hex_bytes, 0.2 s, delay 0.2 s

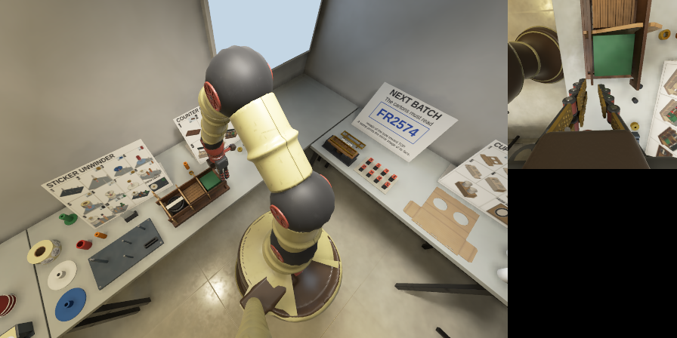R -153 823 454, 1 100 -1, -64 1 77, 22. Camera 973, 0 86 51, 100 0 0

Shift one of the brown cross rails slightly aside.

8017FB7FE800800800D58
